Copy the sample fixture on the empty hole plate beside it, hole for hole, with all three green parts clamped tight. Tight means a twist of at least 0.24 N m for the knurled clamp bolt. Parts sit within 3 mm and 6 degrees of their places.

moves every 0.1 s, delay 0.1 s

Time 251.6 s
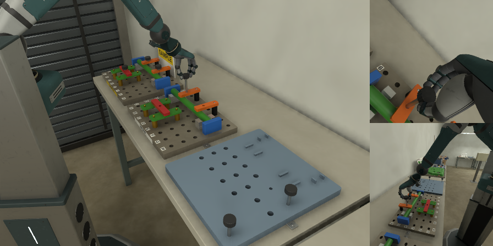C533 R494630543499600502582500557024t515527624i524567625m507567625e428509490

R500508499
R500510500
R500513500
R500513501
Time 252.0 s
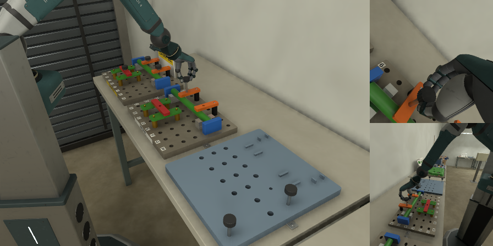C533 R494634543499600502582500557024t515527624i524567625m507567625e430511491

R500511501
R500510501
R499510501
R499508501
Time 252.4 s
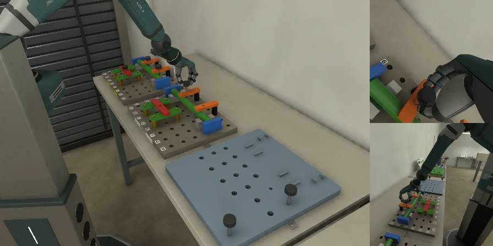C533 R494639543499600502582500557024t515527624i524567625m507567625e431514492

R499506501
R500503500
R500501500
hold
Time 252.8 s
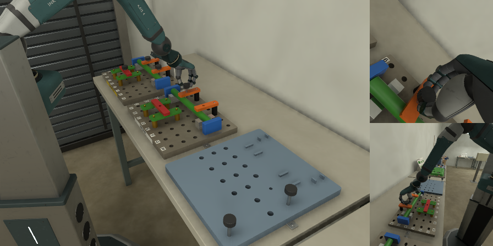C533 R494641543499600502582500557024t515527624i524567625m507567625e432516493

hold
R500500501501501501500
R500502501501502501500
R500505500501502501500
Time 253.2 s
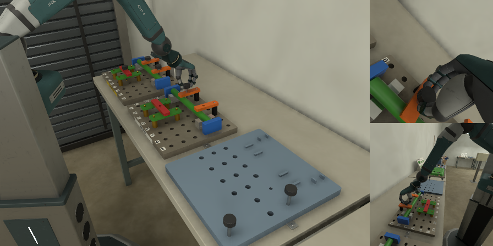C533 R494641544498600503583500556024t515527624i524567625m507567625e432517493

R500507500
R500506500
hold
hold
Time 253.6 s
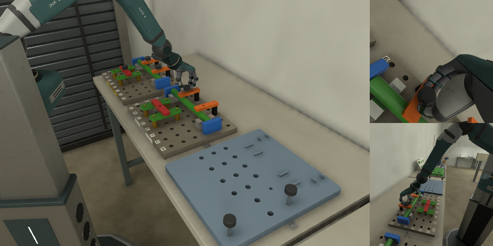C533 R494643544498600503583500555025t515527624i524567625m506567624e433518493

Rt502514496i499492498m499494498
Rt501505499i500497499m500498499
R500500501t500499500i500501500m500501500
Rt500497500i500503500m501503500
Rt500495500i500505500m500505500
Rt500488500i500511500m500513500
Rt500490500m500509501
